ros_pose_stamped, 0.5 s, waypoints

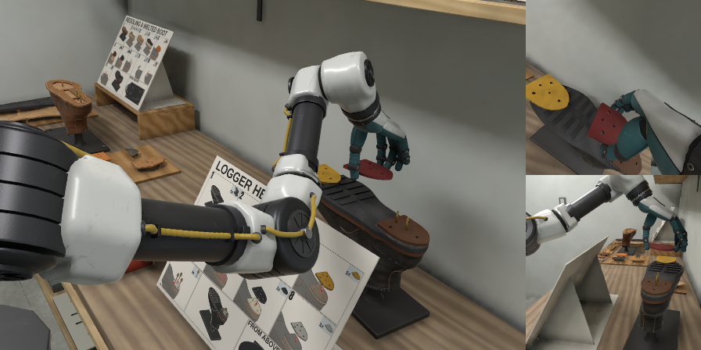R 508 -623 273, 1 0 -100, 56 -83 0, 66, tips 13 8 124, 21 90 127, 4 87 125, -12 104 122, -28 104 103. Base. Camera -312 -359 658, 90 -7 -44, -5 -100 4
pose: {position: {x: 0.5085, y: -0.6232, z: 0.2726}, orientation: {x: 0.956, y: 0.293, z: 0.004, w: 0.001}}
gripper: {position: 0.0656}
thumb: {thumb_x: 0.0128, thumb_y: 0.0080, thumb_z: 0.1240}
index: {index_x: 0.0215, index_y: 0.0899, index_z: 0.1273}
middle: {middle_x: 0.0043, middle_y: 0.0872, middle_z: 0.1255}
ring: {ring_x: -0.0120, ring_y: 0.1043, ring_z: 0.1216}
little: {little_x: -0.0276, little_y: 0.1038, little_z: 0.1025}
base: {forward: 0.0000, left: 0.0000, turn_left: 0.000}

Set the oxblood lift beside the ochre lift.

pose: {position: {x: 0.5142, y: -0.6225, z: 0.2703}, orientation: {x: 0.956, y: 0.293, z: -0.001, w: 0.001}}
gripper: {position: 0.0510}
thumb: {thumb_x: 0.0124, thumb_y: 0.0115, thumb_z: 0.1240}
index: {index_x: 0.0214, index_y: 0.0901, index_z: 0.1273}
middle: {middle_x: 0.0044, middle_y: 0.0839, middle_z: 0.1252}
ring: {ring_x: -0.0120, ring_y: 0.1038, ring_z: 0.1216}
little: {little_x: -0.0277, little_y: 0.1040, little_z: 0.1026}
base: {forward: 0.0742, left: 0.0466, turn_left: -0.123}
